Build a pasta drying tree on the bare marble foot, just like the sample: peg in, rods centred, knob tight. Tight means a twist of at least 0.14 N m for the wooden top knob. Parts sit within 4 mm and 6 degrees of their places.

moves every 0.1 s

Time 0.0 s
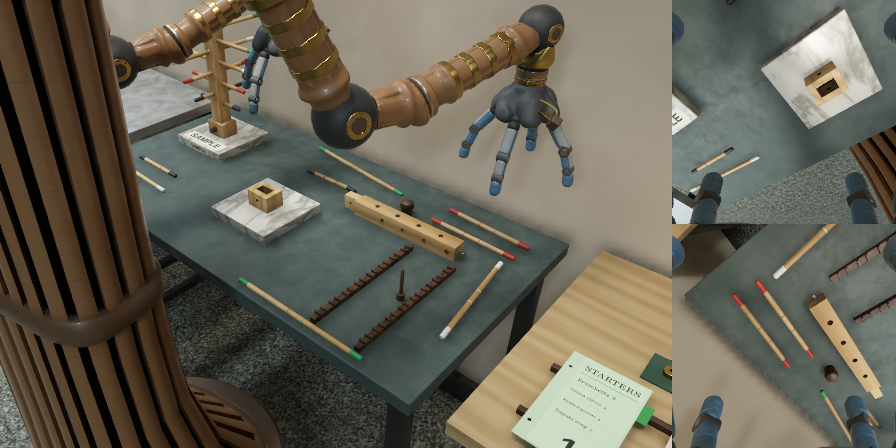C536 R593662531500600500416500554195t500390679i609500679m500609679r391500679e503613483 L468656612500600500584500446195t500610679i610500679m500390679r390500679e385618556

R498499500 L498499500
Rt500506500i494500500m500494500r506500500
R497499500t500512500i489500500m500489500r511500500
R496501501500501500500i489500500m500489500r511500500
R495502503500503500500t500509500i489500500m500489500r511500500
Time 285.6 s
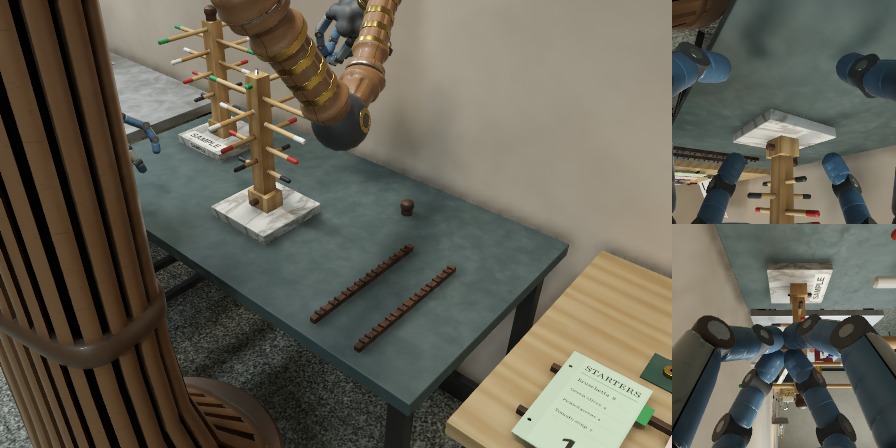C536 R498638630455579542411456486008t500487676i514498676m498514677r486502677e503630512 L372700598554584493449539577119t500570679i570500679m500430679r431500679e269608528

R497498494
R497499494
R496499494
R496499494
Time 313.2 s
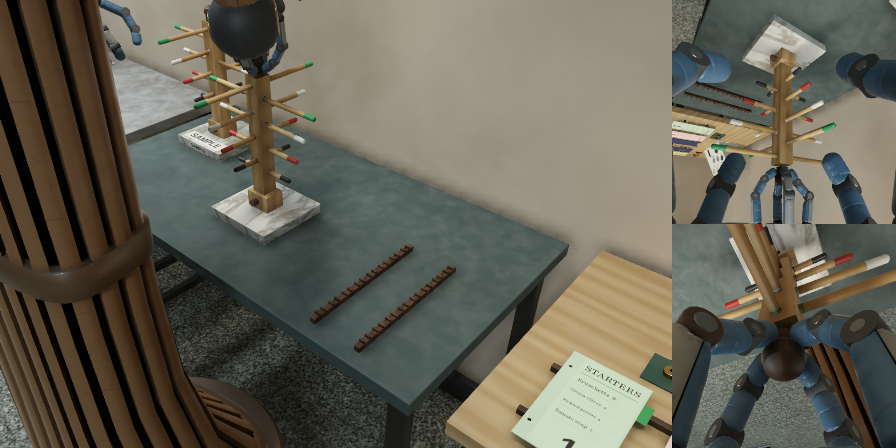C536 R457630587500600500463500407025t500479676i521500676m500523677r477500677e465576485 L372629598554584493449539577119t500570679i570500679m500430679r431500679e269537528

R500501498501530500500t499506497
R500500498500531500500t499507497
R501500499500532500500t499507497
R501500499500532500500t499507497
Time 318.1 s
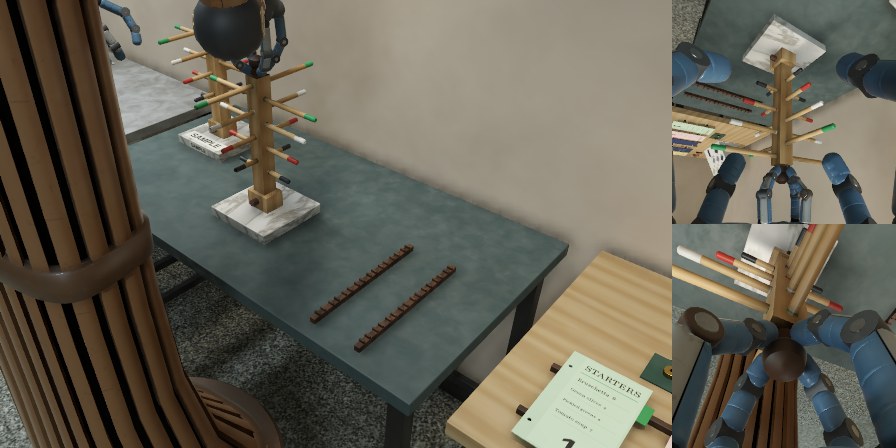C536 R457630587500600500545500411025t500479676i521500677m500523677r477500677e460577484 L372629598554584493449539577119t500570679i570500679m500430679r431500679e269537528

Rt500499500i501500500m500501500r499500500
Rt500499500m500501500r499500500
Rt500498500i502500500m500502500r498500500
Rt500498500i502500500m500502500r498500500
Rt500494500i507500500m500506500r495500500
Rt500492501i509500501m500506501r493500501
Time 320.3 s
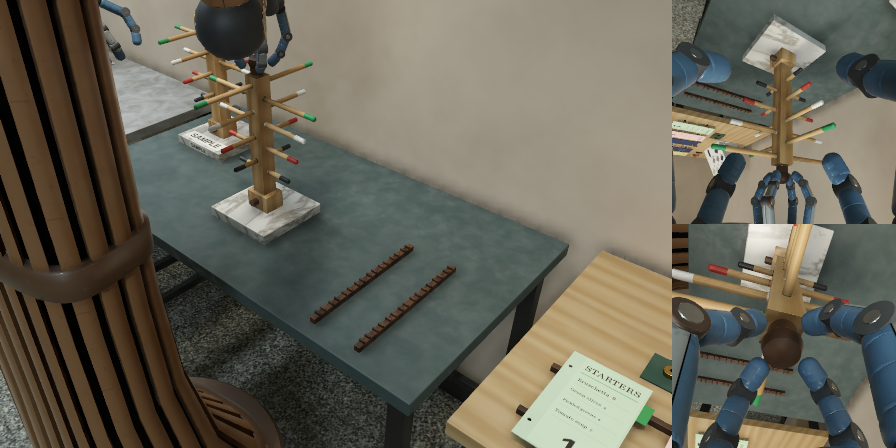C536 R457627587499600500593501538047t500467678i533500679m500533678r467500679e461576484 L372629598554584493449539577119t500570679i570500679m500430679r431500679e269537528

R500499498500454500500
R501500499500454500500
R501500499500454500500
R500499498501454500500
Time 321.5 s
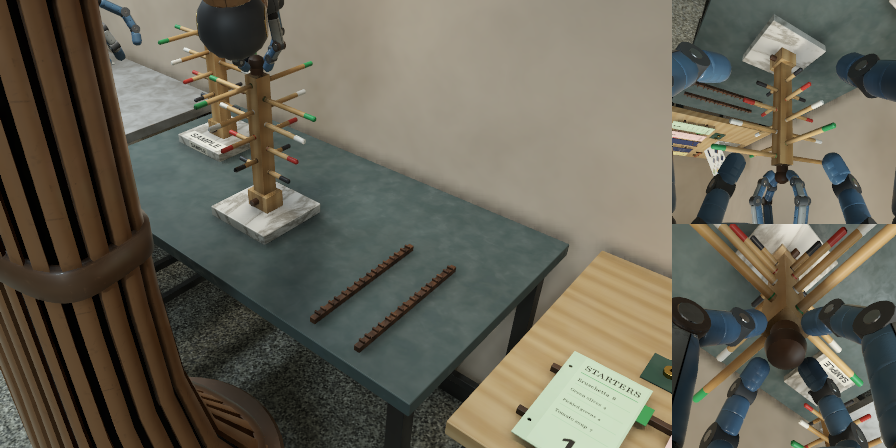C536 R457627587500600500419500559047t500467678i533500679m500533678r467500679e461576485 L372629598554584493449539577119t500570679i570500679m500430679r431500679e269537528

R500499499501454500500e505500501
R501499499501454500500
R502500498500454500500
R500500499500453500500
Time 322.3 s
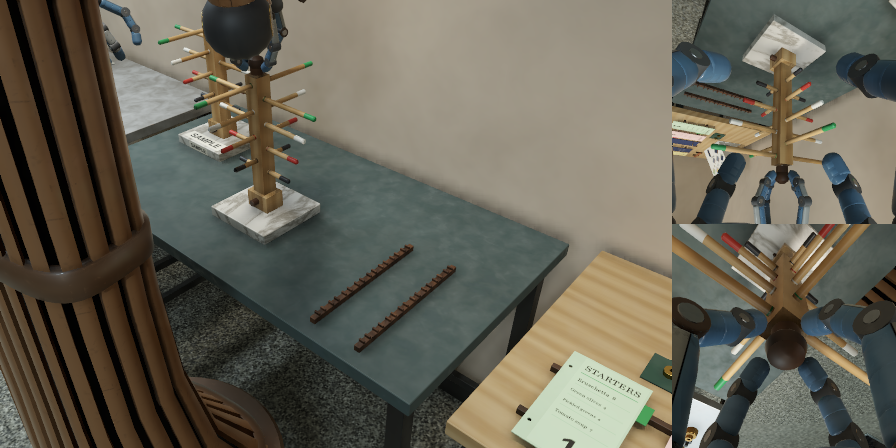C536 R457627587499600500431500428047t500467678i533500679m500533679r467500679e463576485 L372629598554584493449539577119t500570679i570500679m500430679r431500679e269537528

R501500498500457500500
R501499498501466500500
R500499498501477500500
R500499498500489500500
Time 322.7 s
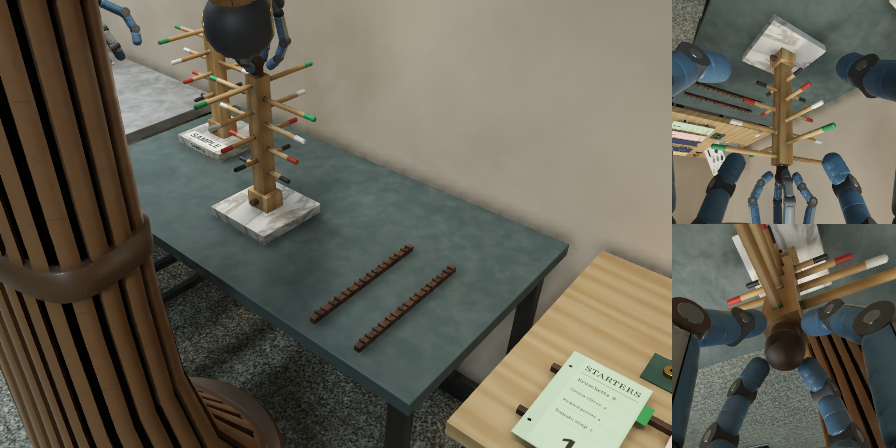C536 R457627587499600500470500405047t500467678i533500679m500533679r467500679e464576485 L372629598554584493449539577119t500570679i570500679m500430679r431500679e269537528

hold
hold
hold
Rt500504500i495500500m500496500r504500500
Rt500510500m500491500r510500500
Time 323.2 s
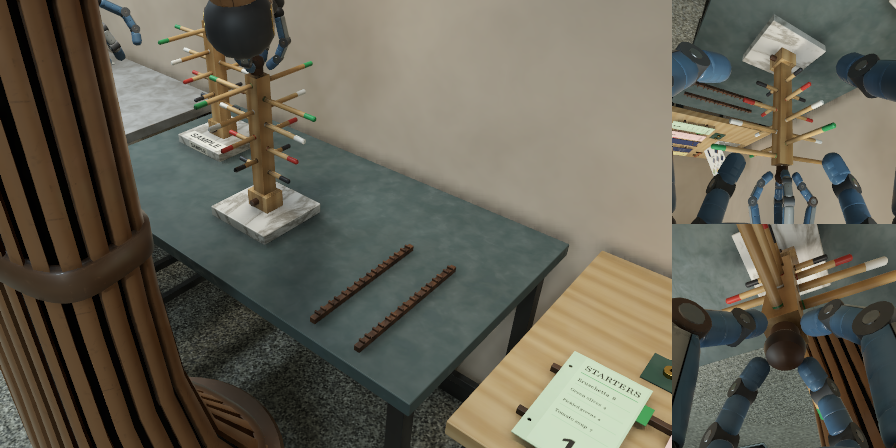C536 R457627587499600500471500404044t500468678i532500679m500532679r468500679e464576485 L372629598554584493449539577119t500570679i570500679m500430679r431500679e269537528

Rm500496500r506500500
Rt500504500i495500500m500495500r505500500
Rt500499500i495500500m500501500r500499500
Rt500502499i497500498m500495498r504500498
R501500499t500506497i494500496m500491496r509500496
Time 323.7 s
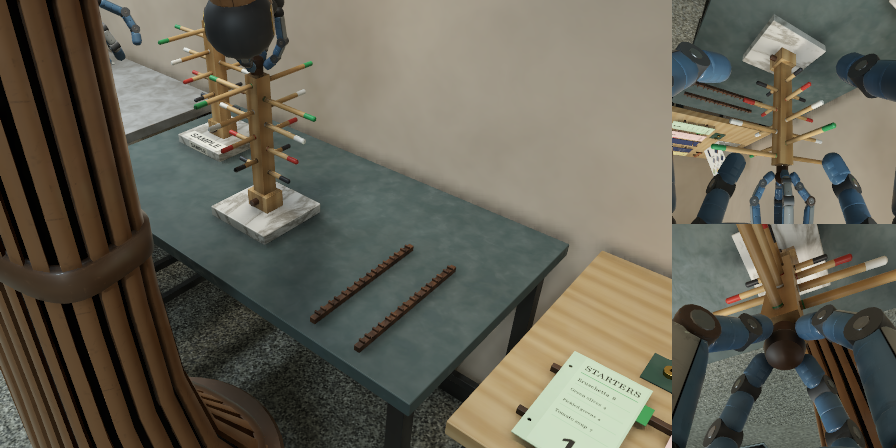C536 R457627587499600500470500404036t500473679i527500679m500529679r472500679e464576485 L372629598554584493449539577119t500570679i570500679m500430679r431500679e269537528

R501501499i493500496m500490496r510500496
hold
R500500498r508500497
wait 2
R501500498500503500500
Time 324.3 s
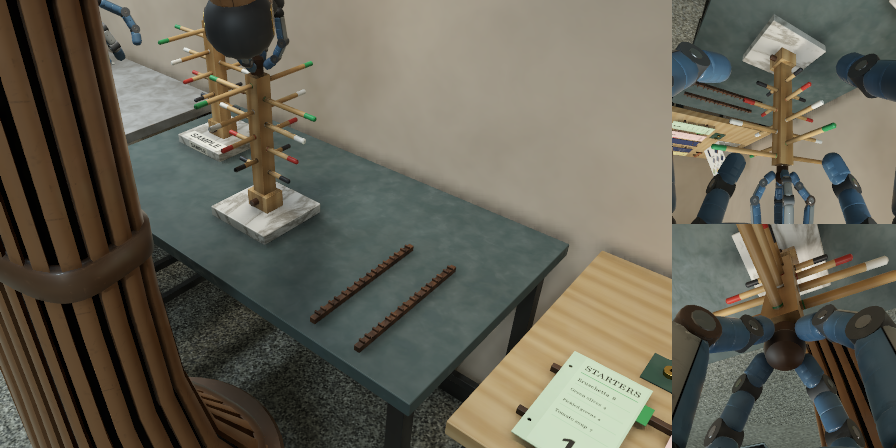C536 R457627587499600500470500405033t500475678i526500678m500527679r474500679e464576485 L372629598554584493449539577119t500570679i570500679m500430679r431500679e269537528

R500500498500508500500
R500500498500513500500
R500500498500517500500
R500500498500522500500
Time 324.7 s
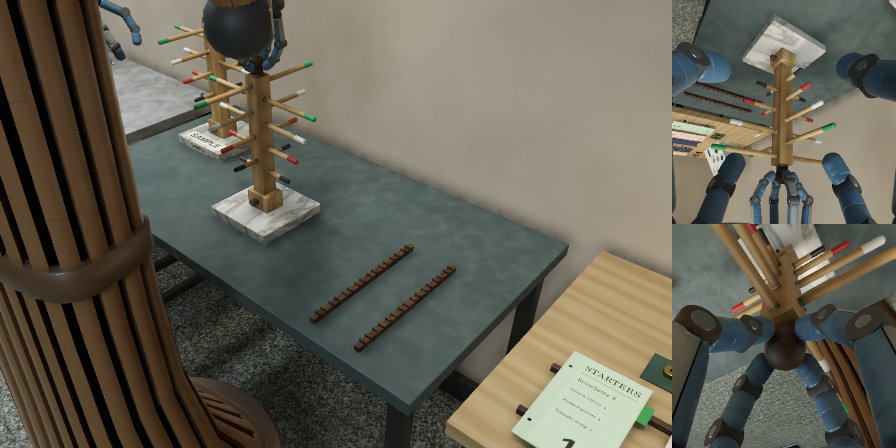C536 R457627587499600500450499414033t500475678i527500678m500527679r474500679e464576485 L372629598554584493449539577119t500570679i570500679m500430679r431500679e269537528

R501500498500527500500t500506498i492500497m500491496r509499496
R501500498500531500500t500507497i491501496m499489495r510499495
R500500498500532499500t500508497i490501496m499488495r511499495
R500500499500532499500
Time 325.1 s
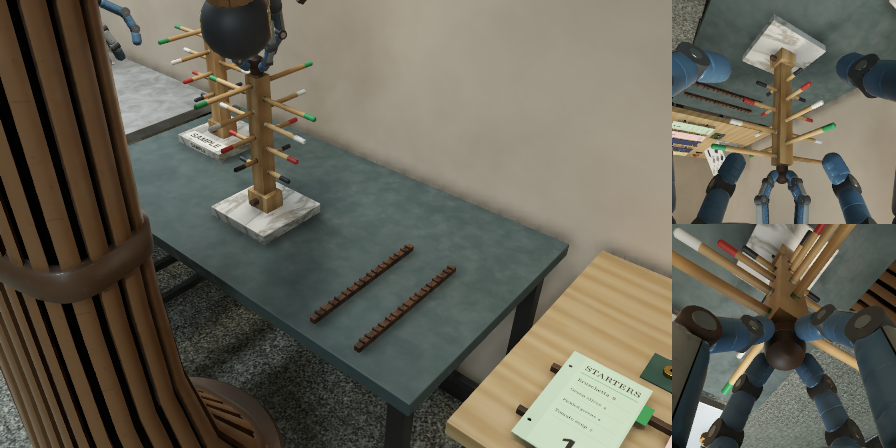C536 R457627587500600500416500446032t500475678i526500678m500527678r474500678e463576485 L372629598554584493449539577119t500570679i570500679m500430679r431500679e269537528

R500500499500533500500
R500500498500533501500i490501495
R500500498500532500500
R500500499500532500500
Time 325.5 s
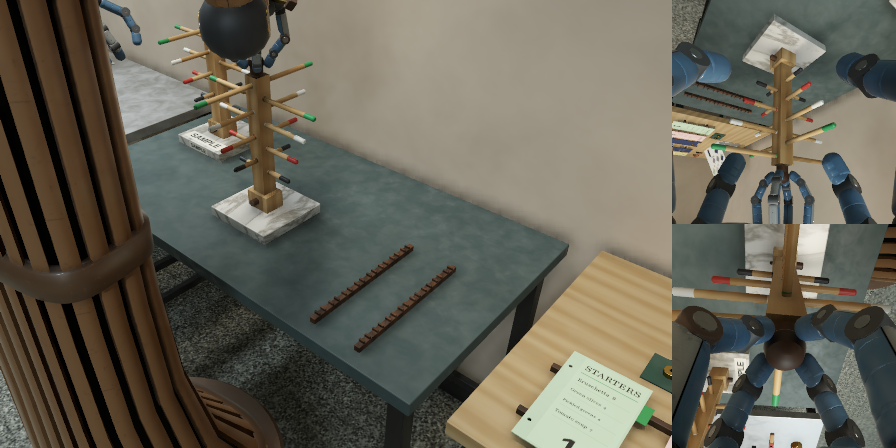C536 R457627587500600500400500493032t500475679i526500678m500527679r474500678e462577485 L372629598554584493449539577119t500570679i570500679m500430679r431500679e269537528

R500500499500533500500
R501500499500533500500
R501500498500532500500
R500500498500532501500
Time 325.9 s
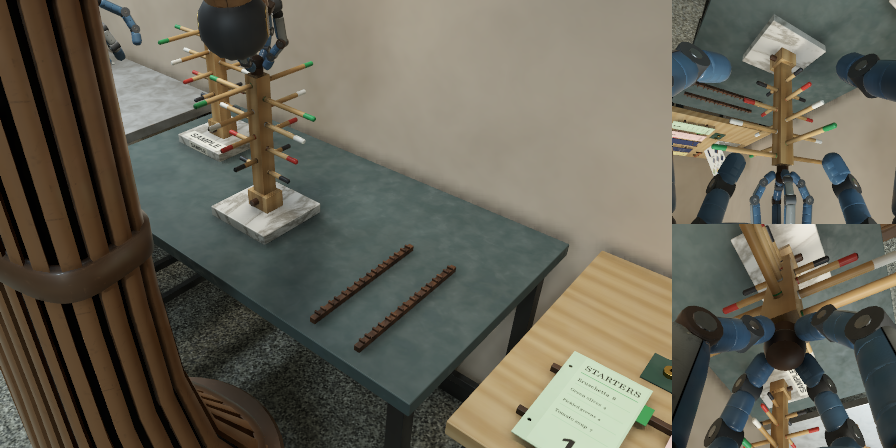C536 R457627587500600500409500542032t500475679i526500678m500527679r474500678e462577485 L372629598554584493449539577119t500570679i570500679m500430679r431500679e269537528

R500500498500533501500
R501500499500533500500
R501500499500532500500
R500500499500532500500
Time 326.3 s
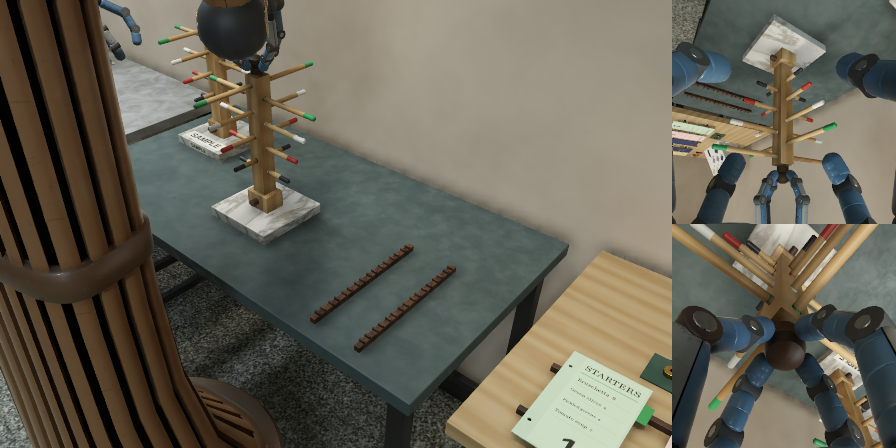C536 R457627587500600500441500580032t500475679i526500678m500527679r474500678e462577485 L372629598554584493449539577119t500570679i570500679m500430679r431500679e269537528

R500500498500533500500i491501496
R501500498500533500500
R500500498500532500500
R500500499500532500500
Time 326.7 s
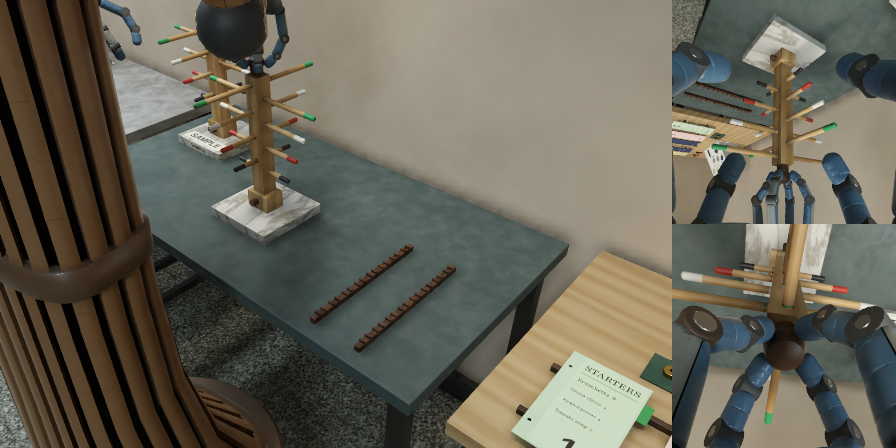C536 R457627587500600500486500599032t500475679i526500678m500527679r474500678e461577485 L372629598554584493449539577119t500570679i570500679m500430679r431500679e269537528

R501500499500532501500
R501500499500533501500
R500500498500533500500
R500500498500532500500
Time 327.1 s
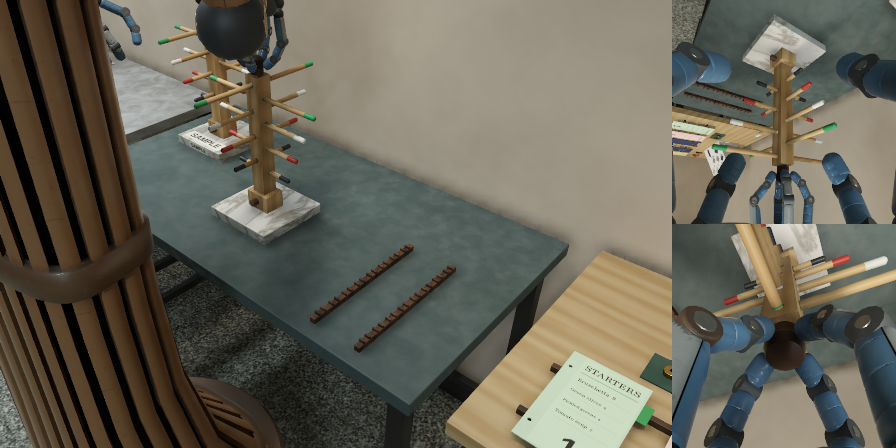C536 R457627587500600500536500593032t500475679i526500678m500527679r474500678e461577485 L372629598554584493449539577119t500570679i570500679m500430679r431500679e269537528

R501500498500532500500
R501500499500533500500
R500500499500533500500t501508495i491502496r511499495
R500500498500532500500
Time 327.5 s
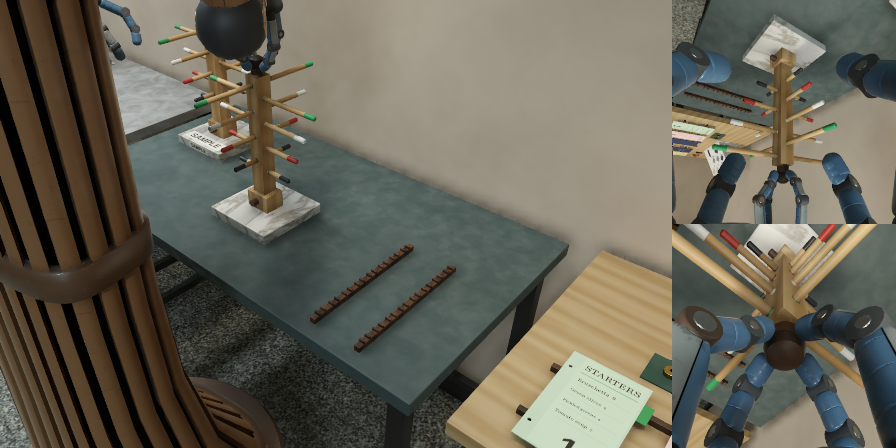C536 R457627587500600500576500565032t500475678i526500678m500527679r474500678e461576485 L372629598554584493449539577119t500570679i570500679m500430679r431500679e269537528

R501500498500532500500
R500500498501532500500
R500500498501532500500
R501500498500533501500
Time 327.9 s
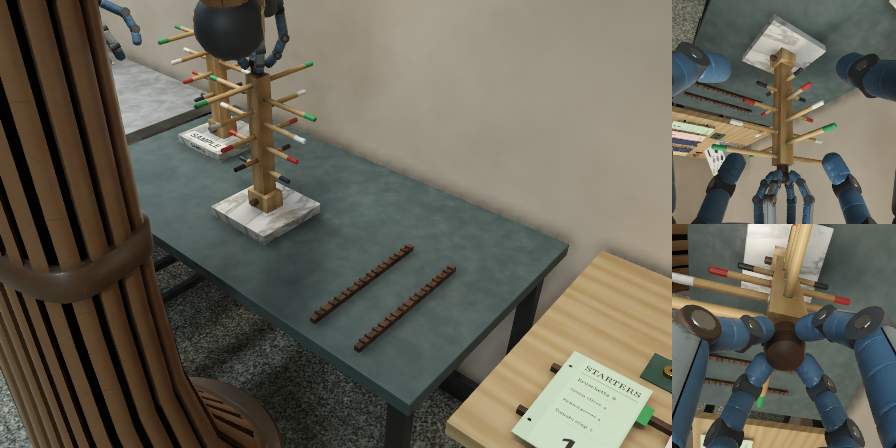C536 R457627587500600500598500520032t500475678i526500678m500527679r474500678e460577484 L372629598554584493449539577119t500570679i570500679m500430679r431500679e269537528

R501500499500533501500
R500500499500532500500
R500500498500532500500
R501500498500533500500
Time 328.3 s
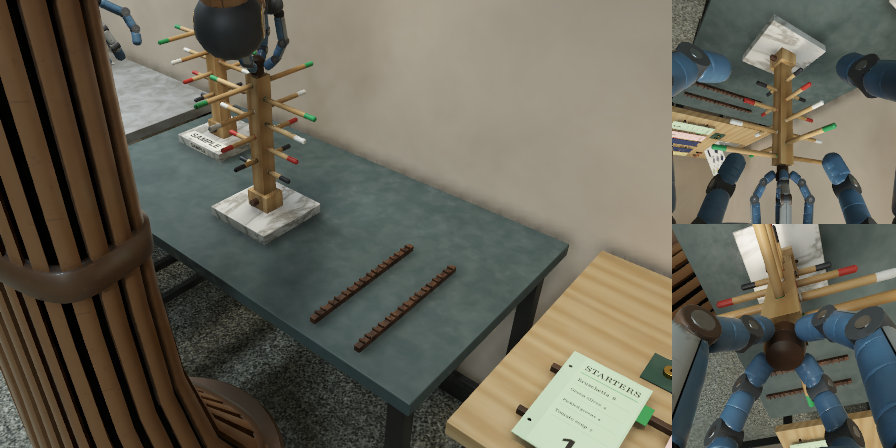C536 R457627587500600500596500471032t500475678i526500678m500527679r474500678e460577485 L372629598554584493449539577119t500570679i570500679m500430679r431500679e269537528

R501500498500533500500
R500500498500532500500
R500500498500532500500
R500500499500533500500
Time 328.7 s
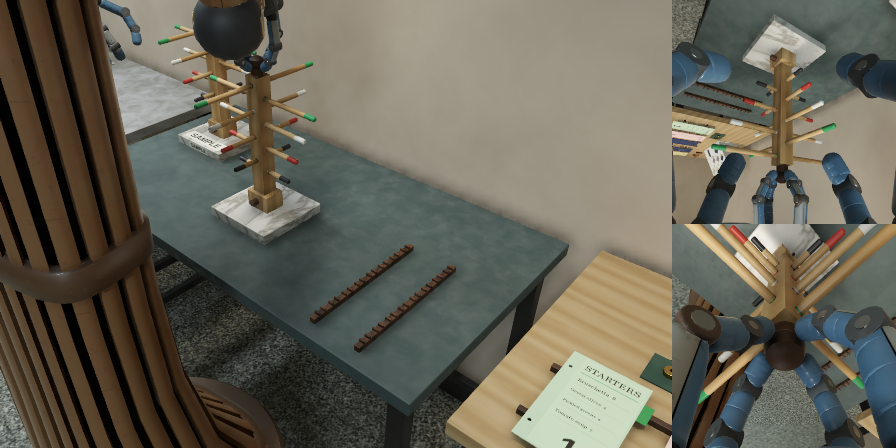C536 R457628587500600500570500428032t500475678i526500678m500527679r474500678e460577485 L372629598554584493449539577119t500570679i570500679m500430679r431500679e269537528

R501500499500529500500
R501500498501523500500
R500500498501515500500
hold
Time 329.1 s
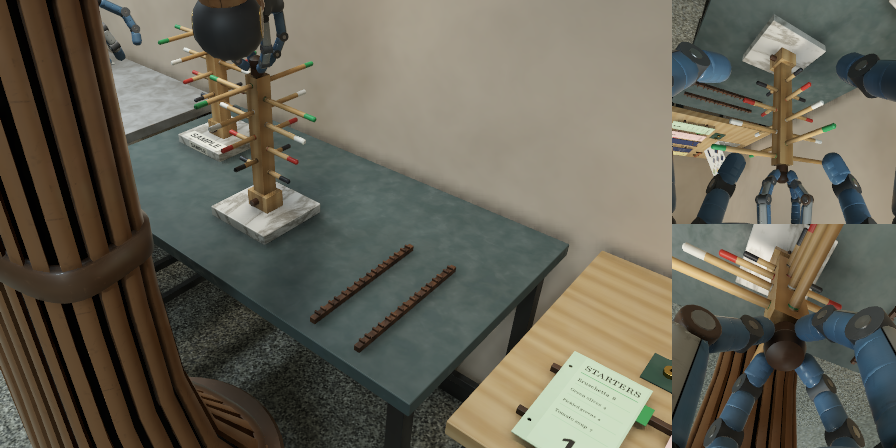C536 R457628587500600500545500411032t500475678i526500678m500527679r474500678e460577484 L372629598554584493449539577119t500570679i570500679m500430679r431500679e269537528

R501500499500501500500
Rt501505498i495501498m499491496r507499497
Rt501505498
R500500498t501505498i496501498m499492496r506499497
Rt500503499i498500499m500496498r503500499
Rt500500499i500500499m500501500r500501500
